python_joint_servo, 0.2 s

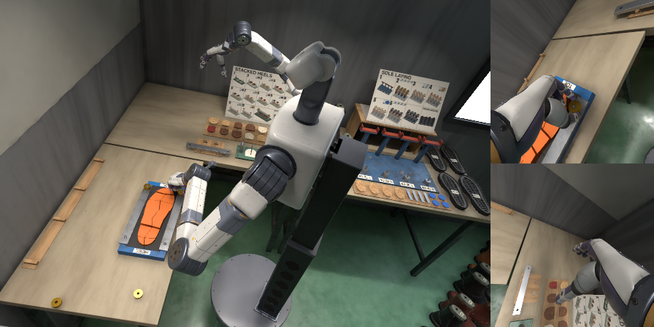R joints 72 62 -43 112 -112 94 -141, 538 -317 432, 0 0 -100, 100 0 0, 96, tips 15 -12 123, 21 106 124, 4 106 125, -13 107 122, -28 104 102. L joints 23 30 -61 115 5 -76 55, 438 61 53, 0 0 -100, -98 21 0, 12, tips 11 -27 124, 18 -64 125, 7 -45 70, -10 -41 62, -22 -41 55. Torso joints 815. Camera -39 786 1066, 22 -70 -68, -89 -43 16
right.servo_j([1.263, 1.087, -0.754, 1.959, -1.960, 1.647, -2.458])
right.gripper.move(0.096)
right.move_thumb(0.015, -0.012, 0.123)
right.move_index(0.021, 0.106, 0.124)
right.move_middle(0.004, 0.106, 0.125)
right.move_ring(-0.013, 0.107, 0.122)
right.move_little(-0.028, 0.104, 0.102)
left.servo_j([0.393, 0.530, -1.063, 2.012, 0.089, -1.323, 0.953])
left.gripper.move(0.012)
left.move_thumb(0.011, -0.027, 0.124)
left.move_index(0.018, -0.064, 0.125)
left.move_middle(0.007, -0.045, 0.070)
left.move_ring(-0.010, -0.041, 0.062)
left.move_little(-0.022, -0.041, 0.055)
torso.move(0.815)

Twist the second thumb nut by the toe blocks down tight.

left.gripper.move(0.000)
left.move_thumb(0.008, -0.043, 0.122)
left.move_index(0.022, -0.051, 0.121)
left.move_middle(0.007, -0.045, 0.069)
left.move_ring(-0.010, -0.041, 0.061)
left.move_little(-0.021, -0.041, 0.054)
